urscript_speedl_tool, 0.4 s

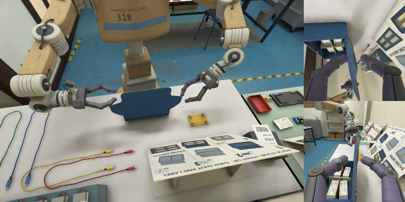R -147 421 307, 98 8 17, 17 0 -99, 25, tips 0 -21 146, 0 21 147. L 158 501 358, -68 67 -31, 30 -13 -94, 24, tips 0 21 146, 0 -20 147. Base. Camera 659, 1 83 55, 100 -1 0

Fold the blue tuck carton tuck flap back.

speedl(in_tool([-0.002, 0.003, 0.089, -0.02, -0.01, -0.02]), a=5) # right
rq_move(205) # right
set_thumb([0.000, 0.000, 0.000]) # right
set_index([0.000, 0.000, 0.000]) # right
speedl(in_tool([0.001, 0.000, -0.001, 0.00, 0.00, 0.00]), a=5) # left
rq_move(205) # left
set_thumb([0.000, 0.000, 0.000]) # left
set_index([0.000, 0.000, 0.000]) # left
set_base([0.000, 0.000, 0.000])
